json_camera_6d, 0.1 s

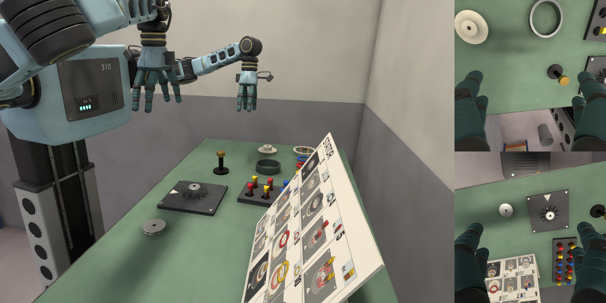R -175 -127 745, -1 94 35, 40 -32 86, 112, tips 19 -66 131, 19 66 131, -19 66 131, -19 -66 131. L 75 -168 1113, -5 98 20, -23 19 -96, 112, tips 19 66 131, 19 -66 131, -19 -66 131, -19 66 131. Base. Camera 451, 0 -94 -35
{"right": {"position": [-0.175, -0.127, 0.745], "rotation": [-0.918, -0.143, 0.369, 0.396, -0.319, 0.861], "gripper": 0.112, "thumb": [0.019, -0.066, 0.131], "index": [0.019, 0.066, 0.131], "middle": [-0.019, 0.066, 0.131], "ring": [-0.019, -0.066, 0.131]}, "left": {"position": [0.075, -0.168, 1.113], "rotation": [0.972, 0.093, -0.215, -0.229, 0.185, -0.956], "gripper": 0.112, "thumb": [0.019, 0.066, 0.131], "index": [0.019, -0.066, 0.131], "middle": [-0.019, -0.066, 0.131], "ring": [-0.019, 0.066, 0.131]}, "base": [0.000, 0.000, 0.000]}

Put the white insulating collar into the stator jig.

{"right": {"position": [-0.175, -0.126, 0.744], "rotation": [-0.918, -0.142, 0.369, 0.396, -0.319, 0.861], "gripper": 0.112, "thumb": [0.019, -0.066, 0.131], "index": [0.019, 0.066, 0.131], "middle": [-0.019, 0.066, 0.131], "ring": [-0.019, -0.066, 0.131]}, "left": {"position": [0.095, -0.144, 1.114], "rotation": [0.984, 0.086, -0.155, -0.164, 0.114, -0.980], "gripper": 0.112, "thumb": [0.019, 0.066, 0.131], "index": [0.019, -0.066, 0.131], "middle": [-0.019, -0.066, 0.131], "ring": [-0.019, 0.066, 0.131]}, "base": [0.000, 0.000, 0.000]}
